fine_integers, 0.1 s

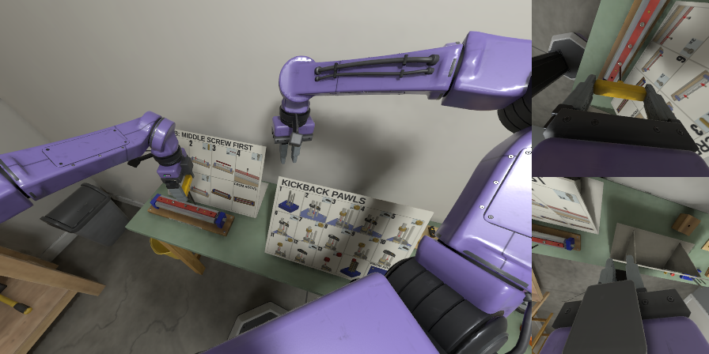R 461 -220 325, 0 0 -100, -22 -98 0, 22. L 549 92 223, 0 0 -100, 95 -32 0, 83. Base. Camera 123 -27 690, 61 -22 -76, -35 -94 0
46072,-22017,32541,-31205,3464,-53,2237,54854,9167,22255,-25474,-18348,-20,8301,0,0,0

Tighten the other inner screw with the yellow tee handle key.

46058,-22028,32544,-31204,3464,-55,2237,54853,9159,22015,-26214,-17275,-24,7336,-1,0,-1
